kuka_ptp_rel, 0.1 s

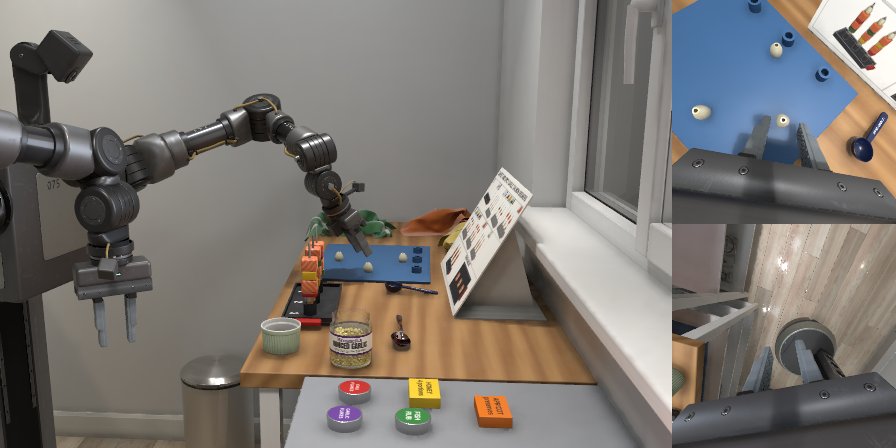R joints 125 41 -115 134 -72 18 45, 400 -268 102, 0 0 -100, -71 -71 0, 32. L joints 119 49 -131 100 -71 -17 3, 586 503 70, 37 38 -85, 72 -70 0, 37. Torso joints 656. Base. Camera 1056 -1172 511, -30 93 -21, 95 31 0

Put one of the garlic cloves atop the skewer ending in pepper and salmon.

; hold
